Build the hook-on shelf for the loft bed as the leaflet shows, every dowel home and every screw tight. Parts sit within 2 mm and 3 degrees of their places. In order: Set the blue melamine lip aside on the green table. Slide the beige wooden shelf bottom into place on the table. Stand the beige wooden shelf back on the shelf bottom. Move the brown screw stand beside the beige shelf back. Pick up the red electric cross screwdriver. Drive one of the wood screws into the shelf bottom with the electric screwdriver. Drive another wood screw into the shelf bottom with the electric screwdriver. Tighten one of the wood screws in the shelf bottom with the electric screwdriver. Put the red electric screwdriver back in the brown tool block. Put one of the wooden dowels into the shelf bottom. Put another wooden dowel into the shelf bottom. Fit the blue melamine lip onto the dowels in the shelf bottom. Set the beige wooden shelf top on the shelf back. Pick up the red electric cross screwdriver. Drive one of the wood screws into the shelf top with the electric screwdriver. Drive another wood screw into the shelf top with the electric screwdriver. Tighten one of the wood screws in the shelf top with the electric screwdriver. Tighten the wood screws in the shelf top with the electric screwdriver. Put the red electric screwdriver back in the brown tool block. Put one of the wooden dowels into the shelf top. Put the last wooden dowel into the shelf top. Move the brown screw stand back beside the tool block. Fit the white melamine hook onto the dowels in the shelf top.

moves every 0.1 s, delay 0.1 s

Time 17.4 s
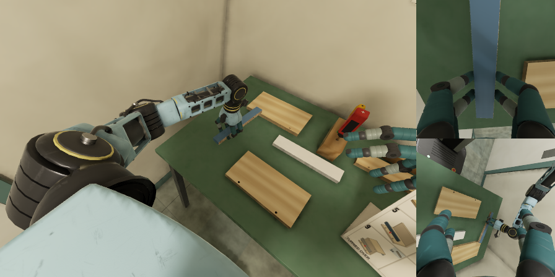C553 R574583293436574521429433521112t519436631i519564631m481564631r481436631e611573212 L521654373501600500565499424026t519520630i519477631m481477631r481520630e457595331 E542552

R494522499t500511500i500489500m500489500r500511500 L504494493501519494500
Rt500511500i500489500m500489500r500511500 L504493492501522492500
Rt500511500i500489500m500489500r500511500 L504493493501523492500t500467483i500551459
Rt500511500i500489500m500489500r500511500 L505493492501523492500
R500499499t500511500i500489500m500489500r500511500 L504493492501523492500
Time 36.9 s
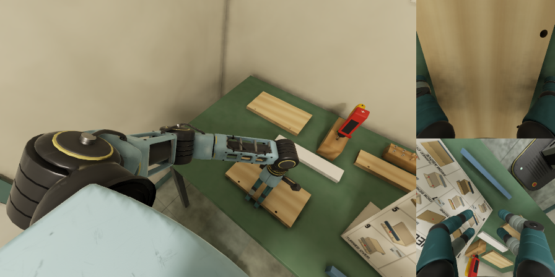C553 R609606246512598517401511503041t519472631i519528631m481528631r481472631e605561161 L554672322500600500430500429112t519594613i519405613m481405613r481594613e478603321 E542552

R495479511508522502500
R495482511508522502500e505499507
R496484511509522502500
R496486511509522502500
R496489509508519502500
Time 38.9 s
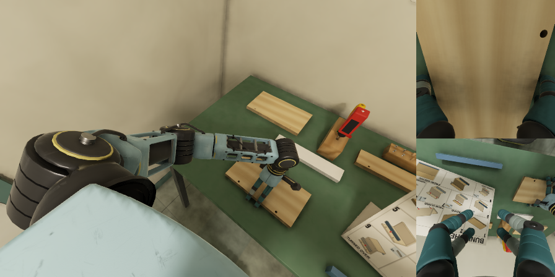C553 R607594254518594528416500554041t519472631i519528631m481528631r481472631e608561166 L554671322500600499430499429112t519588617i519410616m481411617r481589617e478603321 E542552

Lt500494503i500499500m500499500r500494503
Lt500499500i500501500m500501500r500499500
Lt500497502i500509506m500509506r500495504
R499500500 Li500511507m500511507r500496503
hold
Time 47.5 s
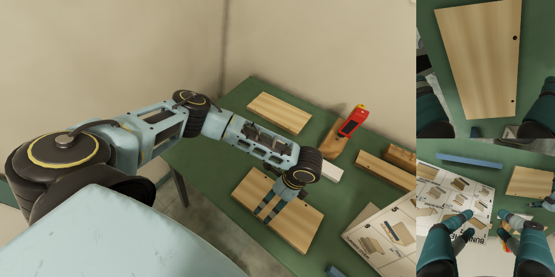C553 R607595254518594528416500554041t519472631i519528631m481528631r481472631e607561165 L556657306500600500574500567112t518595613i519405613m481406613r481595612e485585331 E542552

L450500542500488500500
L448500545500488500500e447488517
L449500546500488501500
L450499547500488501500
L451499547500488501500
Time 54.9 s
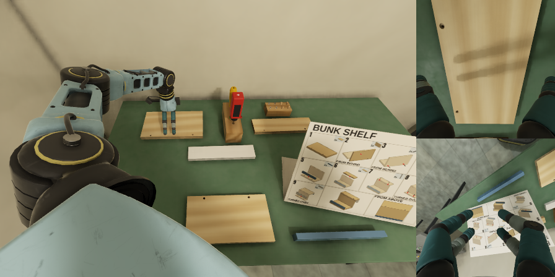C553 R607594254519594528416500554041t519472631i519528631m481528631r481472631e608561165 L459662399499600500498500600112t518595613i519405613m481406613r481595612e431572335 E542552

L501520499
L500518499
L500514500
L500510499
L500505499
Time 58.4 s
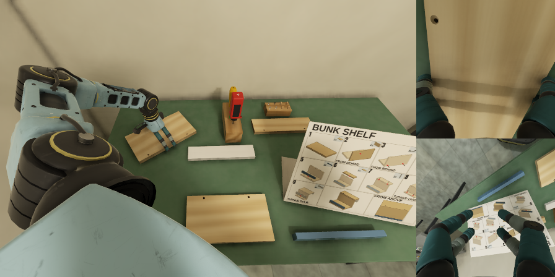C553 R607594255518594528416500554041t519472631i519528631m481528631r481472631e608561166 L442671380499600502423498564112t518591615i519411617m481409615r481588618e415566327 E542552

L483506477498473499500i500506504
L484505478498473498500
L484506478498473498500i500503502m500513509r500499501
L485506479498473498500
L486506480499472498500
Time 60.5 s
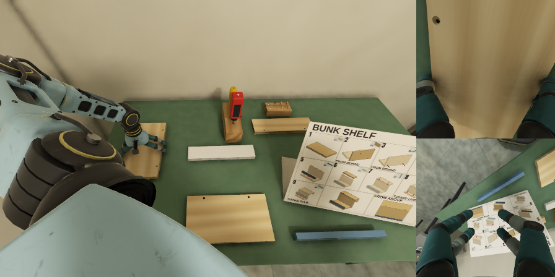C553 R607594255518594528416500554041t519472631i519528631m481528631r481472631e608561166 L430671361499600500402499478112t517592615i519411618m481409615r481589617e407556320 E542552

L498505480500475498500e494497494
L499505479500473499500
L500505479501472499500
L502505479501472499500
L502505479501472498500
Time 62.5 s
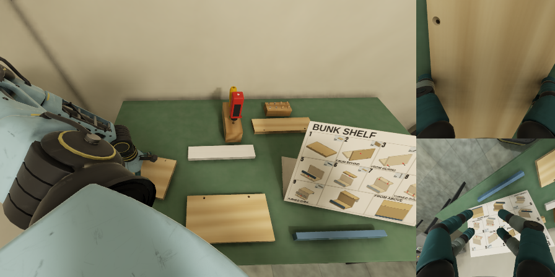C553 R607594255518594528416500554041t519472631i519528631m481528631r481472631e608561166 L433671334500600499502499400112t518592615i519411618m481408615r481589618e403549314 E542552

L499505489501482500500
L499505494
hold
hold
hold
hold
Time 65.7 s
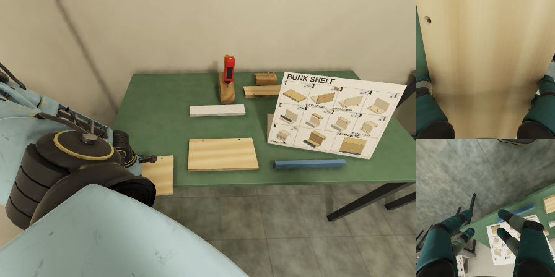C553 R607594255518594528416500554041t519472631i519528631m481528631r481472631e608561166 L433671330500600502520502402112t519588617i519410616m481407614r481586619e401549312 E542552

Lt500505496r500505497
Li500498498
Lt500503498
hold
Lr500502498
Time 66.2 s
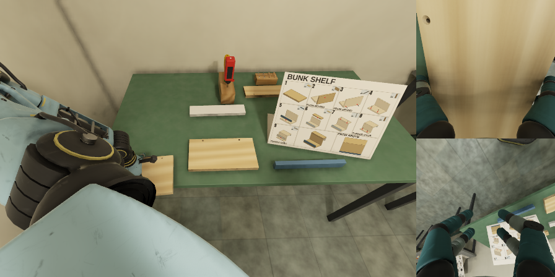C553 R607594255519594528416500554041t519472631i519528631m481528631r481472631e608561166 L433671330500600501520501402112t519594613i519406613m481405613r481591616e402549312 E542552

hold
L500495499r500502498
L500488499r500502498
L500477498
L499466498
L499462499
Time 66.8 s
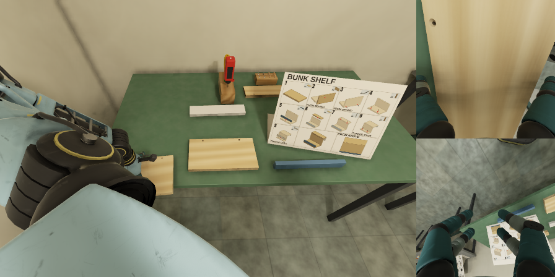C553 R607594255519594528416500554041t519472631i519528631m481528631r481472631e608561166 L433668330500600501520501402112t519595613i519406613m481405613r481594613e401547310 E542552

L499466499
L499476499
L499487499
hold
L500498499
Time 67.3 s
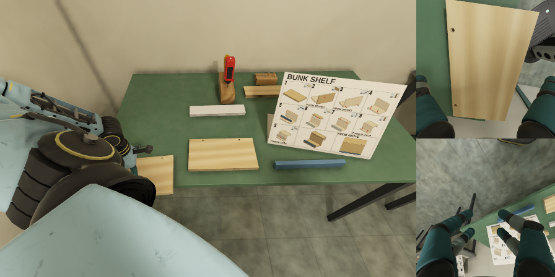C553 R607594255519594528416500554041t519472631i519528631m481528631r481472631e608561166 L433656330500600501520501402112t519595613i519405613m481405613r481594613e399538303 E542552

hold
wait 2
L500500500
L501500501 B500500502
L502500502500501500500 B499499503
L504500503 B499499505
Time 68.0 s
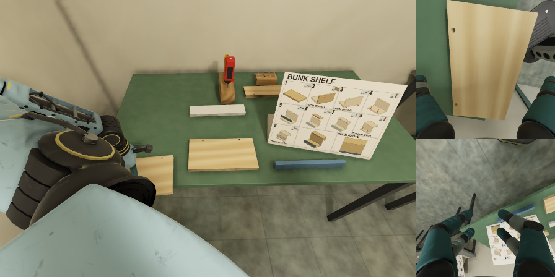C553 R607594255519594528416500554041t519472631i519528631m481528631r481472631e608561166 L433655330500600501520501402112t519595613i519405613m481405613r481594613e399537303 E542552

L505500503500502500500 B499499506
L506499504 B499499507
L507500506500502500500 B498499508
L508500507500502500500 B498498510
L510500508500503500500 B498498512
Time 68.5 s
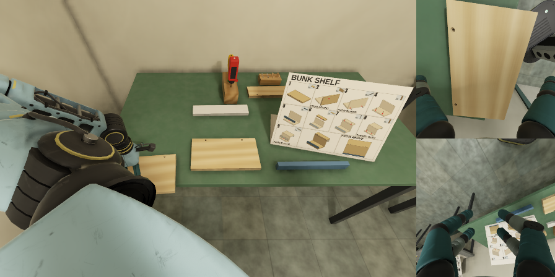C553 R607594255519594528416500554041t519472631i519528631m481528631r481472631e608561166 L435655332500600501518501402112t519595613i519405613m481405613r481594613e399539305 E542552

L511499508501503500500 B498498512
L512499508501503500500 B497498513
L513500510500503499500 B497497515
L514500510500504499500 B497497516
L516499511500504500500 B497497517
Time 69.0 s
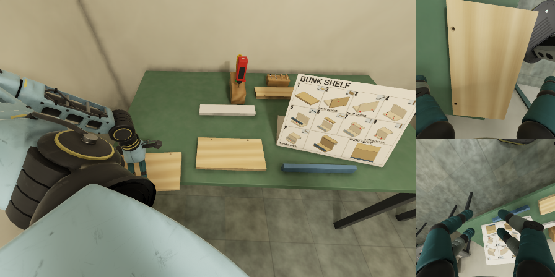C553 R607594255519594528416500554041t519472631i519528631m481528631r481472631e608561166 L440655336500600501514501401112t519595613i519405613m481405613r481594613e400542307 E542552

L518499512501504500500 B497497518
L518499512500504500500 B497497519
L519500513500505500500 B496497519
L520500513500505500500 B496497520
L521499513501506500500 B496496522
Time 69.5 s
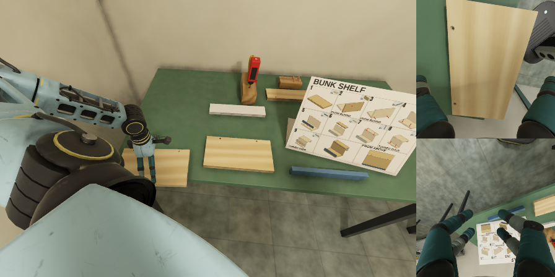C553 R607594255518594528416500554041t519472631i519528631m481528631r481472631e608561166 L447655341500600501508501400112t519595613i519405613m481405613r481594613e402546312 E542552

L522499513501505500500 B496496523
L524499513501506500500 B495496523
L525500513500506500500 B495496523
L526500513500506499500 B496496524
L526500513500506499500 B496496525
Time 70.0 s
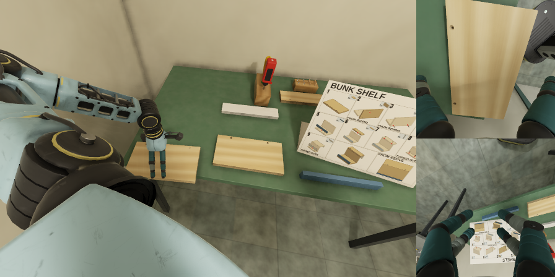C553 R607594255519594528416500554041t519472631i519528631m481528631r481472631e609561166 L458656348500600501499501400112t519595613i519405613m481405613r481594613e405554318 E542552

L527499513500506500500 B495496525
L528499513501506500500 B495495526
L528499512501506500500 B495495526
L529499511501506500500 B495495527
L530499511500507500500 B495496526
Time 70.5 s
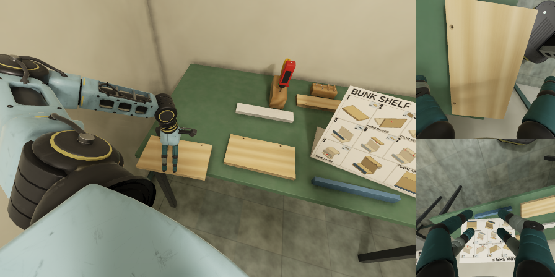C553 R607594254519594528416500554041t519472631i519528631m481528631r481472631e609561166 L470656353500600501490501401112t519595613i519405613m481405613r481594613e411561324 E542552

L530499511500506500500 B495496527
L530500511500506499500 B495496527
L530500510501506499500 B495495527
L530499509501507500500 B495495526
L530499508501507500500 B495495526
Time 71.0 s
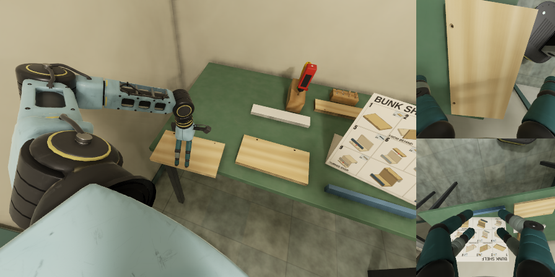C553 R607594254519594528416500554041t519472631i519528631m481528631r481472631e608561165 L481656358501600500482500402112t519595613i519405613m481405613r481594613e418567329 E542552

L530499508500507500500e524511512 B495496526
L530500507500506500500 B496496526
L530499507501506499500 B496496526
L529500506501506499500 B495495525
L529499505501506499500 B495495525
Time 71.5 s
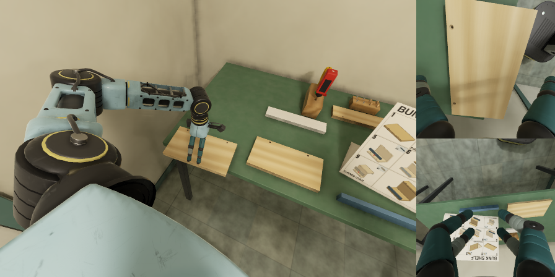C553 R607594254519594528416500554041t519472631i519528631m481528631r481472631e608561165 L494656361500600500473500404112t519595613i519405613m481405613r481594613e428573334 E542552

L528498504501506500500 B495496524
L528499504500506500500 B496496524
L527500504500506500500 B496496523
L526500504500505500500 B496496522
L525499502501505500500 B496497521
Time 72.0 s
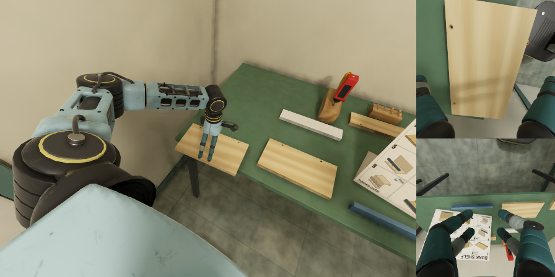C553 R607594254519594528416500554041t519472631i519528631m481528631r481472631e608561165 L506656364501600500464501407112t519595613i519405613m481405613r481594613e438577337 E542552

L524499501501505499500 B496497520
L523499501501505499500 B496497519
L522499502500504500500 B496496519
L521499501500504500500 B497497518
L520499500500504500500 B497497517
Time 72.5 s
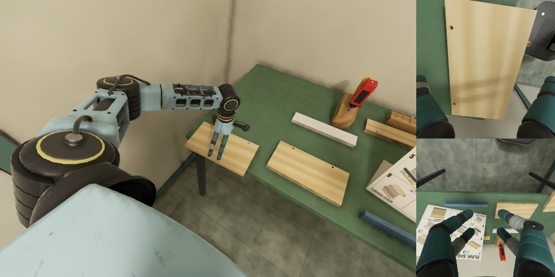C553 R607594254519594528416500554041t519472631i519528631m481528631r481472631e608561165 L516656365501600501458501409112t519595613i519405613m481405613r481594613e447580338 E542552

L519499500501504499500 B497498515
L517499501501504499500 B497497514
L515499500 B498498513
L514499499500503500500 B498498512
L513500499500503500500 B498498511
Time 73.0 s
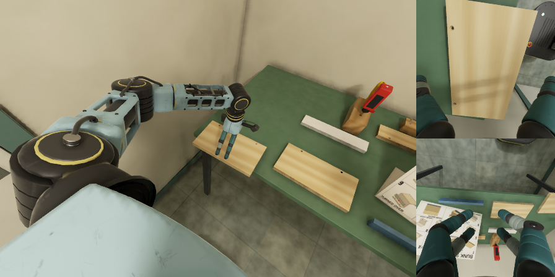C553 R607594254519594528416500554041t519472631i519528631m481528631r481472631e608561166 L525656365501600501452501412112t519595613i519405613m481405613r481594613e455582338 E542552

L511500499 B498498510
L509499499500502500500 B499499508
L508499499 B499499507
L506499500500502500500 B499499505
L505500500 B499499504
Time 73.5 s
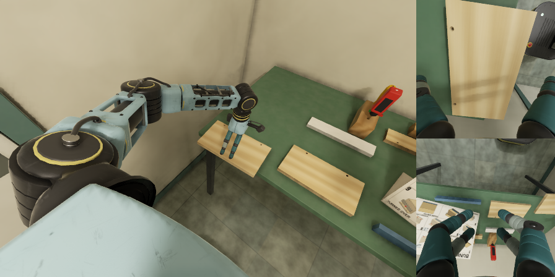C553 R607594254519594528416500554041t519472631i519528631m481528631r481472631e608561165 L529656365501600500450501414112t519595613i519405613m481405613r481594613e459582338 E542552

L503499499 B499500503
hold
hold
hold
hold
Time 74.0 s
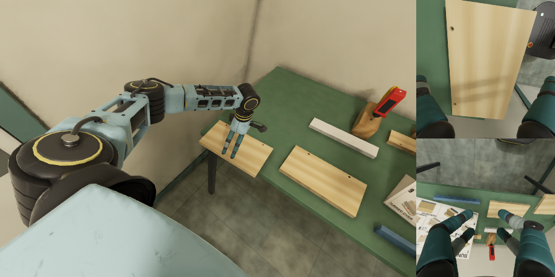C553 R607594254519594528416500554041t519472631i519528631m481528631r481472631e608561165 L530656365501600500449501414112t519595613i519405613m481405613r481594613e461582338 E542552

Lm500501500
Lt500495504i500505504m500505504r500496504
Lt500486511i500514511m500514511r500486511
Lt500478515i500523515m500522515r500477515
Lt500477513i500524514m500523514r500476514
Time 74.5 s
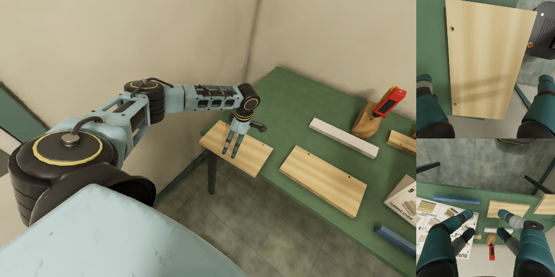C553 R607594254518594528416500554041t519472631i519528631m481528631r481472631e608561165 L530656365501600500449501414112t519586620i519413619m481413619r481587619e461582338 E542552

Li500517509m500517509r500483509
hold
Lt500498501
hold
L498500498501500499500t500498501i500503501m500502501r500498501
L493501492504500497500t500492502i500511503m500510503r500490503
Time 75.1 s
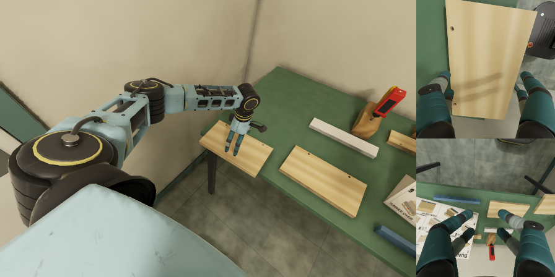C553 R607594254518594528416500554041t519472631i519528631m481528631r481472631e608561165 L530656365501600500449501414112t519566631i519433631m481433631r481567631e461582338 E542552

L486503484508501494500t500494500i500506500m500505500r500495500
L476505475513501491500
L470506468516502488500t500497499i500502499m500507499r500493499
L467508465518502487500t500496499i500504499m500503499r500497499
L469508465518502486500t500490500i500510500m500509500r500491500
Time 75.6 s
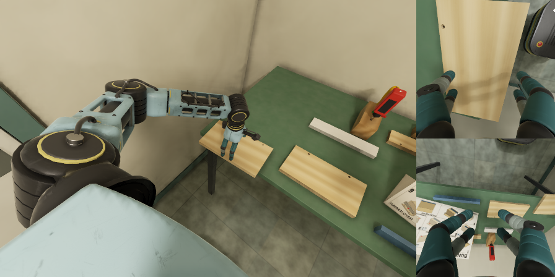C553 R607595254518594528416500554041t519472631i519528631m481528631r481472631e607561165 L524658359510599514449517416102t519559631i519441631m481441632r481559632e447582337 E542552

L472509467519502486500t500492502i500512502m500510502r500490502
L476508470519502486500t500480501i500530500m500530500r500470500
L479508473519502486500t500496499i500503499m500508499r500492499
L481508476519502486500t500494498i500504498m500505498r500495498
L483509480519502486500t500501499i500501498m500500498r500500498
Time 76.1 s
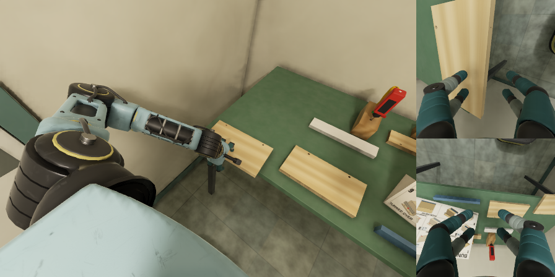C553 R607595254518594528416500554041t519472631i519528631m481528631r481472631e608561165 L514661347529587539453549426063t519541632i519463632m481463633r481537633e429581332 E542552

L485509483520501486500t500492500i500515498m500513498r500487498
L488509486520501486500t500494500i500505500m500505500r500495500
L491509488521501486500t500495500i500505500m500505500r500495500e498517489
L494509492521502486500t500495500
L496509494521502486500t500495500i500503500m500503500r500498500
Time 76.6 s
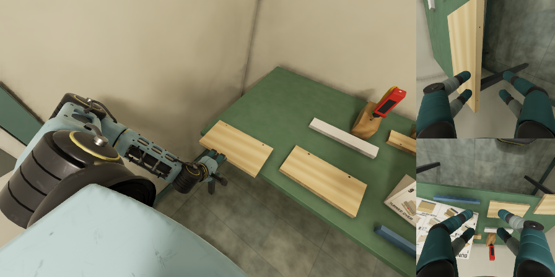C553 R607595254518594528416500554041t519472631i519528631m481528631r481472631e608561165 L508664341545566560465575444053t519536631i519467631m481467631r481533631e423585326 E542552

L498510496521501486500t500495500m500502500
L500510499521501487500t500492499i500513498m500514498r500486498
L502510502521501487500t500485497i500524494m500524494r500476494
L504510505521501487500t500501500i500498500m500498500r500502500
L507510508520500486500t500505501i500491502m500490502r500510502
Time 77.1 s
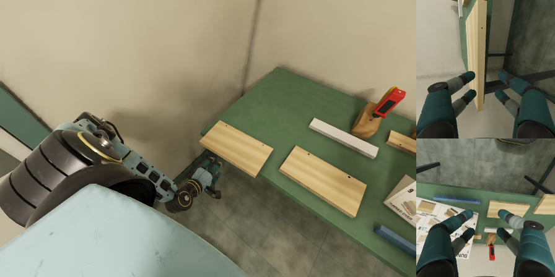C553 R607595255518594528416500554041t519472631i519528631m481528631r481472631e608561165 L508668340557535574480594471029t519525630i519479629m481480629r481520629e427596321 E542552

L509509509520500487500e527529488
L509507509517500489500
L508505507513500492500
L505503504508500495500
Li500499500
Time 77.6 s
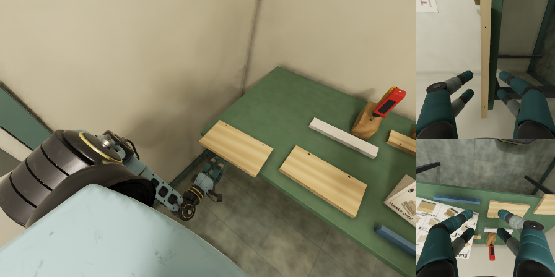C553 R607595254518594528416500554041t519472631i519528631m481528631r481472631e608561165 L512671344561502579499600498043t519530631i519471631m481470631r481530631e437608315 E542552

hold
hold
hold
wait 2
L498500501
hold
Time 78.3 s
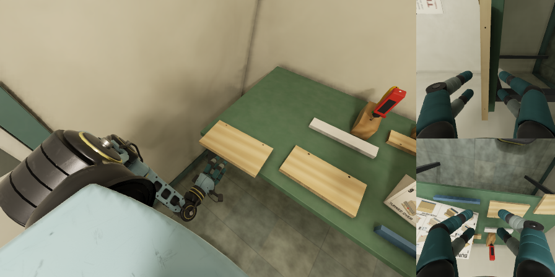C553 R607595254518594528416500554041t519472631i519528631m481528631r481472631e608561165 L512671344561500579500600500043t519530631i519470631m481470631r481530631e438609315 E542552

hold
hold
L500500501
L502499503
L504499507
L507499510
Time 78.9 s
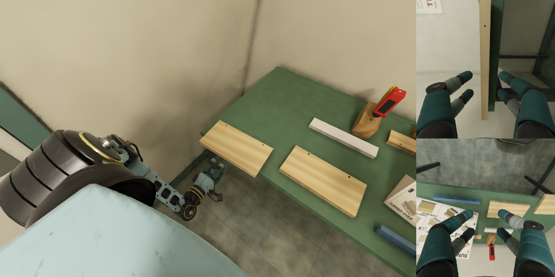C553 R607595254518594528416500554041t519472631i519528631m481528631r481472631e608561166 L512672345561500579500600500043t519530631i519470631m481470631r481530631e438609315 E542552

L510499513
L512500515
L512499516
L511500514
L508500512
